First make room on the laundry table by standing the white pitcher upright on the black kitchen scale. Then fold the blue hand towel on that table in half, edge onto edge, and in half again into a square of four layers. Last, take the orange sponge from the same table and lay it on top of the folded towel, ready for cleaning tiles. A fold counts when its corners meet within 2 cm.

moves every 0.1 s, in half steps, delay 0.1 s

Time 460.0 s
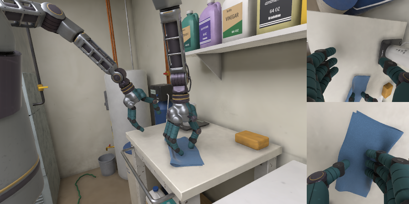C511 R533598454500600501404500472049t500459732i537537734m500537734r463537734e510408412 L487577523543588520580453538140t500586732i537418735m500418735r463418735e378419479

R476504484497538500500r500503501 L497496497
R476504484497538500500
R477506485498538501500m500503501
R477506485498538501500i500502501
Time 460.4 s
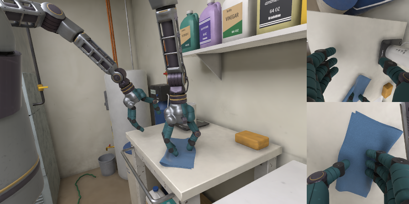C511 R529598452500600500400500499049t500459732i537537734m500537734r463537734e507406415 L487577523543588520580453538140t500586732i537418735m500418735r463418735e378419479

R477506482497538503500m500504501
R476504484498538501500
R477506485498538501500t500500499
R476506484497538500500r500502500
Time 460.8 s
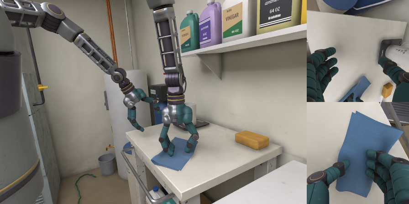C511 R526598450500600501403500524050t500460732i537538735m500538735r463538735e505405417 L487577523542588520580453538140t500586732i537418735m500418735r463418735e378419479

R476506484497538500500m500502500
R477504485498536501500
R477504485498536501500
R477506485497536500500
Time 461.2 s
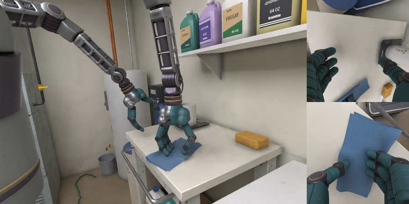C511 R523598447499600500413499549050t500460731i537537735m500538734r463539734e503404419 L487577523543588520580453538140t500586732i537418735m500418735r463418735e378419479

R477504485497536500500t500499501
R480504485497528500500i500503501r500500501
R485506489497520500500i500503500
hold
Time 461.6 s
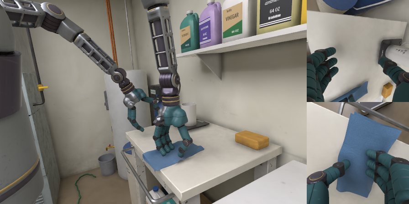C511 R520598445499600501428499569050t500460731i537537735m500539734r463539734e501403421 L487577523543588520580453538140t500586732i537418735m500418735r463418735e378419479

R492506494497504500500m500501501
hold
Rr500499501
Rm500501501
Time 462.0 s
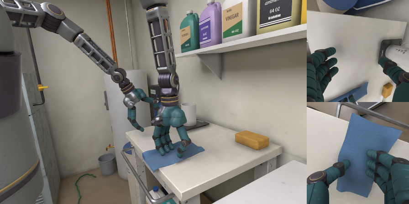C511 R519598445500600501431499572050t500460732i537539734m500538735r463539735e500403421 L487577523543588520580453538140t500586732i537418735m500418735r463418735e378419479

Rt500499501
Rm500501500r500499500
hold
Rm500501500
Rt500498500i500500501m500500501r500499500
R496496498500500500500
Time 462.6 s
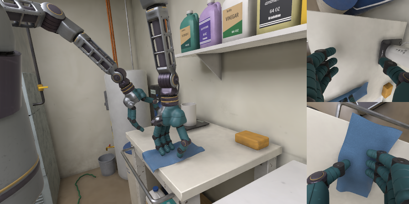C511 R519598445500600500431500572050t500460732i537539734m500538735r463538735e500403422 L487577523543588520580453538140t500586732i537418735m500418735r463418735e378419479

R493488495498500501500
R488484492t500499500i500499500m500500499
R488486495t500501500m500499499e489496509
Ri500499499e484502516
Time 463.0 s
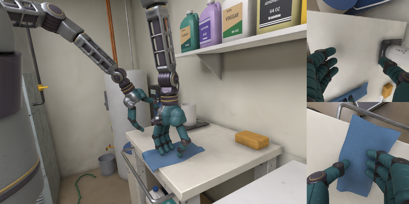C511 R518596444499600500431499572051t500458732i537539735m500538735r463537735e499401421 L488577523542588520580453538140t500586732i537418735m500418735r463418735e378419479

Re484508518
Re484510518
Re483510520
R497496497e481510521
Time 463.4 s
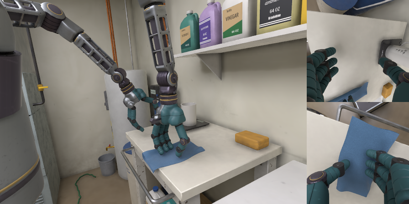C511 R517596444499600500431500572050t500459732i537538734m500538735r463537735e496401424 L487577523543588520580453538140t500586732i537418735m500418735r463418735e378419479

Re481510521
Re478508521
Re477510522
Re475510523
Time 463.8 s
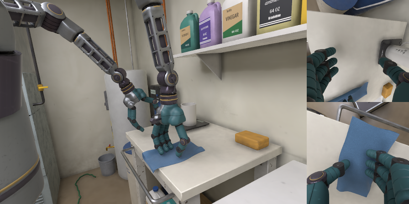C511 R517596444499600500431500572050t500459732i537538734m500538735r463537735e493401426 L487577523542588520580453538140t500586732i537418735m500418735r463418735e378419479

Re475514526
R496494498t500498500i500502500m500502500r500502500e472510526
R485472494t500493500i500507500m500507500r500508500e472486516
R468450490i500507500e470460507
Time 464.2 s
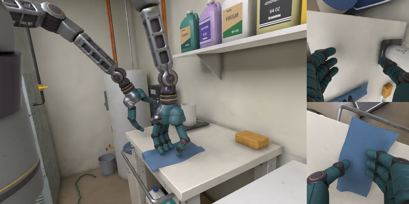C511 R517596444499600500431500572050t500459732i537538734m500538735r463537735e489401430 L487577523543588520580453538140t500586732i537418735m500418735r463418735e378419479

R463450487499488493500
R466470487497476484500
R466488487495470481500m500501500
R464494488495468481500
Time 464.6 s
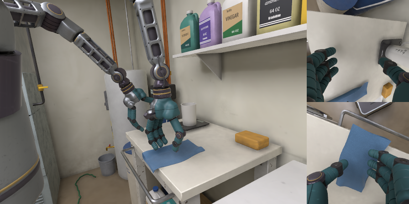C511 R512588442505600500425503566063t500453732i537545734m500545735r463545735e484392430 L487577523542588520580453538140t500586732i537418735m500418735r463418735e377419479

R463496487495468481500
R462496485495468481500
R460494487496468480500
R460494487496468480500
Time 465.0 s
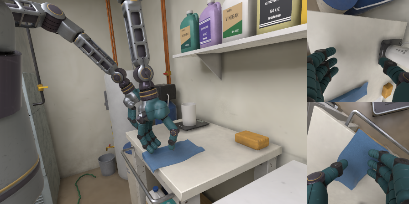C511 R505587440518598500413516547064t500453732i537545734m500545735r463545735e475390435 L487577523542588520580453538140t500586732i537418735m500418735r463418735e378419479

R460494484495468481500e428520542
R462496485493468480500e428524542
R462496485496468480500e425528542
R463496484496470480500e418534542
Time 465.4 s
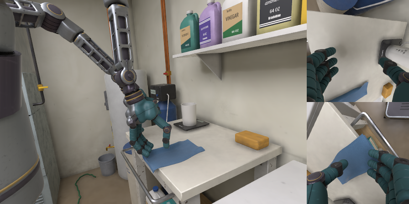C511 R498586437532595503408530524064t500453732i537545734m500545735r463545735e463393442 L487577523542588520580453538140t500586732i537418735m500418735r463418735e378419479

R462496482496470480500e413538542
R460496484496470480500
R462496485496468480500
R463496484496468480500
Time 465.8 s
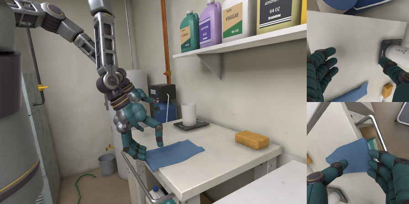C511 R491586434544589510410544503064t500453732i537545734m500545735r463545735e447399450 L487577523543588520580453538140t500586732i537418735m500418735r463418735e378419479

R465496483496468480500
R465496483496470480500e400558524
R466496484496470480500e403558518
R467496486496472483500e407560510
